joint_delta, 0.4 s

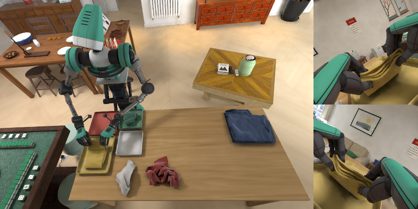R joints 26 39 -44 92 8 -10 45, 586 -105 68, 50 39 -78, 75 26 61, 6, tips 16 31 125, 19 52 126, 3 51 126, -12 46 121, -28 49 109. L joints 39 30 -64 88 -25 -21 84, 586 -8 67, 49 -40 -78, -75 27 -61, 6, tips 16 -34 126, 21 -56 127, 4 -54 127, -13 -48 122, -28 -49 109. Torso joints 289. Base. Camera 1057 504 1108, -61 -7 -79, 0 100 -9

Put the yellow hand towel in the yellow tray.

R469487518493480516493494t501526491i501483493m501493496r500499500l500500500 L474494507493449507531494t503469488i499519493m501511495r500501500l500499500 B500500500
